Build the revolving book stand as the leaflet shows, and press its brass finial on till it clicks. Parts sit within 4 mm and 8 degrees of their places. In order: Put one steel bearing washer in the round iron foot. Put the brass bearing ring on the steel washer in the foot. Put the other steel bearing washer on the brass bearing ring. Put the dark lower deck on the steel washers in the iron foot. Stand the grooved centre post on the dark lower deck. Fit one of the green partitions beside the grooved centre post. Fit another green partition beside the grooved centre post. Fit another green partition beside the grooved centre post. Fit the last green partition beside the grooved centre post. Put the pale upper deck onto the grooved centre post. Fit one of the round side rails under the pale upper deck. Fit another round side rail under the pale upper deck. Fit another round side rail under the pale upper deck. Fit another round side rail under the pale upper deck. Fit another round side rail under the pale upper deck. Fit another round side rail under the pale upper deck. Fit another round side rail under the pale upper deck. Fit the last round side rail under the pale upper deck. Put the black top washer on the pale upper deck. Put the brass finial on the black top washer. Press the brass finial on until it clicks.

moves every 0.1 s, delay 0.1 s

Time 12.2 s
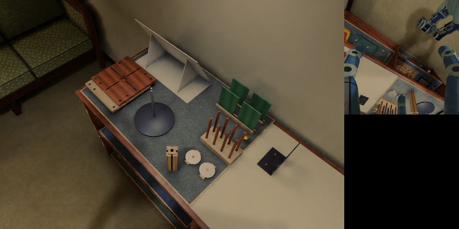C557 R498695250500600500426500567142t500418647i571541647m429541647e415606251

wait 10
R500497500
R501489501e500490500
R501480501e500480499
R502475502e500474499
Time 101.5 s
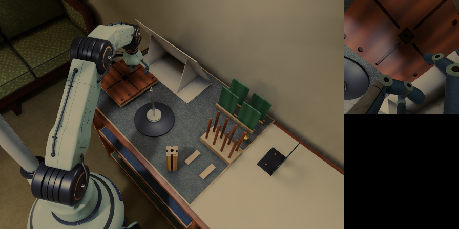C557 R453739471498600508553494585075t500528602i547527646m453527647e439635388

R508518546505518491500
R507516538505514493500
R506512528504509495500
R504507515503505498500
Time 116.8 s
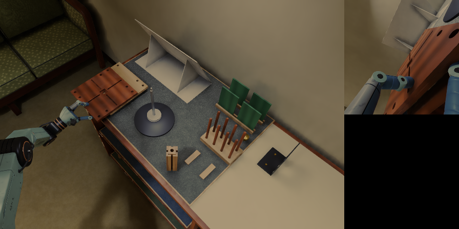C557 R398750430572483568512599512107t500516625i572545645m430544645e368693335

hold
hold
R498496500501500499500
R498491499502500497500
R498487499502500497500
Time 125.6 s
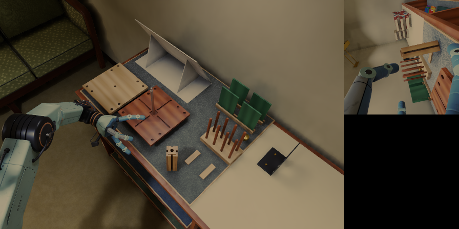C557 R460724365584514447529571564118t500486645i581547641m419547640e402656334

R513488491521522504500
R513489491521522504500
R514490492521521503500
R515491492522521502500
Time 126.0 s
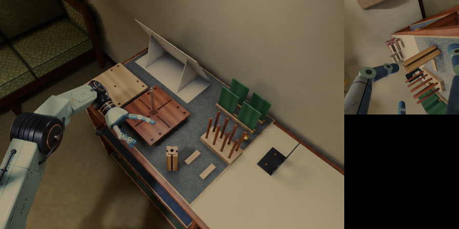C557 R464720361564535432546554571118t500486645i581547641m419547640e408652331

R515491491522521502500
R515492491522521502500
R517492492522521502500
R518493492522521502500
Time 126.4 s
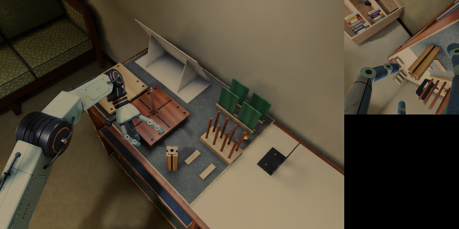C557 R471717357538563432569529566118t500486645i581547641m419547640e420643324

R518495492523521501500
R518496492523521501500
R519498492522521501500
R520499493522521501500
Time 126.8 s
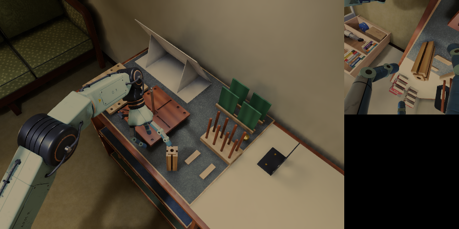C557 R477715355519582446586513550118t500486645i581547641m419547640e427635316

R521501494523521501500
R522502494523520501500
R522504494522520500500
R523506495522520500500
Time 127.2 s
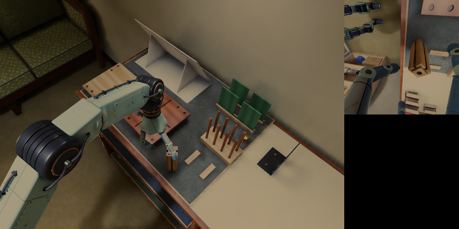C557 R485716353505596472597502523118t500486645i581547641m419547640e434626305

R520506497519516501500
R516505498514512501500
R509503499507506500500
hold
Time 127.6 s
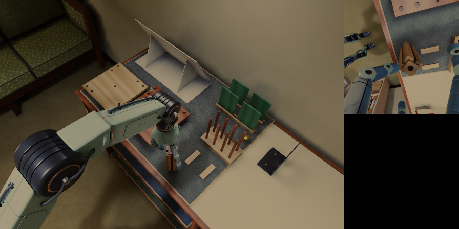C557 R494719352500600498600500498118t500486645i581547641m419547640e438621296

hold
R500500500500500500500
R500500500
Rt500486500i488492506m512493506
Ri485491507m514492507
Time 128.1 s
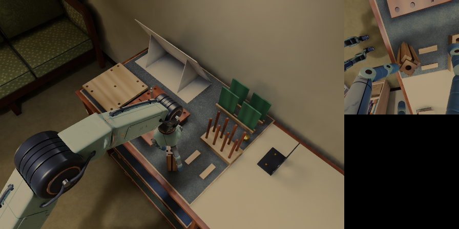C557 R495719352500600500600500497118t500486645i581547641m419547640e439621296

Rt500487501i482490508m518490508
Rt500494500i482490506m518490506
Rt500497500i483490504m517490504
Ri487492502m513492502
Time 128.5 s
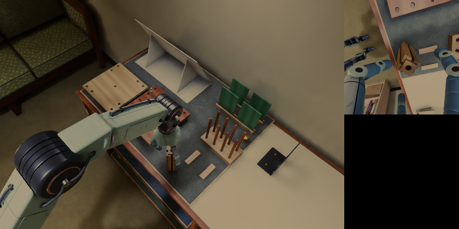C557 R495719352500600500600500497096t500470646i559534650m440535650e439620296

Rt500498501i491494501m510494501
Ri492496500m508495500
Ri494497499m507496499
Ri495497498m506497498
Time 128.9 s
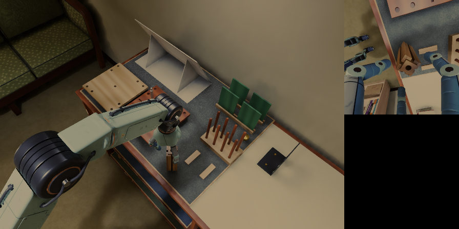C557 R495719352500600500600500497079t500468647i548527651m452528651e439620296

Ri495497498m505497498
Ri495497498m505497498
Ri495497498m506497498
Ri495497498m505497498
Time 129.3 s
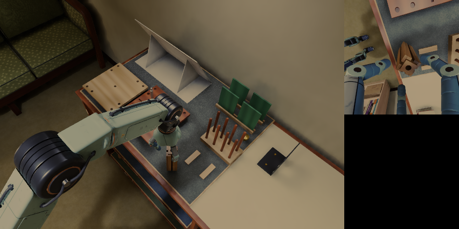C557 R495719352500600500600500497068t500468647i541523649m459523649e439621296

hold
hold
hold
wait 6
R501509501
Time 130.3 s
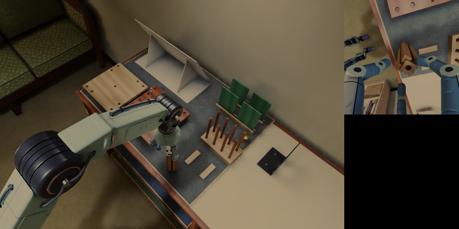C557 R495719352500600500600500497061t500468647i536521647m464521647e439621296

R503517502
R503520502
R501518500
R500517500
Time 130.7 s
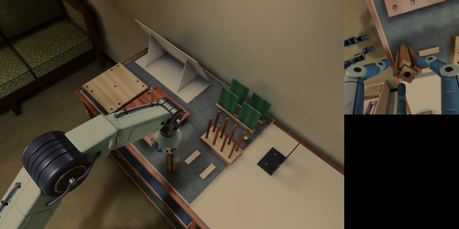C557 R495727353500600500600500497061t500468647i536521647m464521647e441624298

R499515500
R500509500
hold
hold
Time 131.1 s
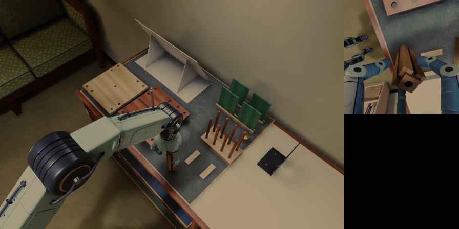C557 R495731353500600500600500497061t500468647i536521647m464521647e441626299

hold
Ri490494501m510494501
Ri493496503m507496503
Ri493496503m507496503
Ri491495501m509495501
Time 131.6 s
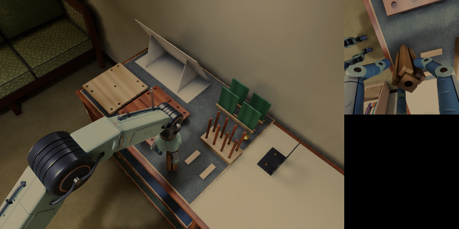C557 R495731353500600500600500497052t500468647i530517649m470517649e442626299

Ri489494499m511494499
Ri487493498m512494499
Ri486495498m514495498
Rm513497498
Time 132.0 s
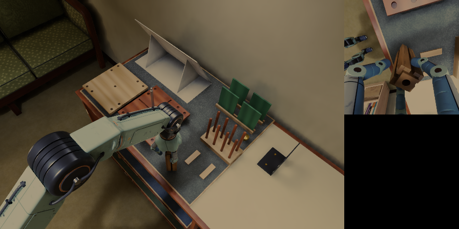C557 R495730353500600500600500497046t500468647i528512651m472512651e441626299

Ri487498497
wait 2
R499490500
R496478501
R488471504501499500500
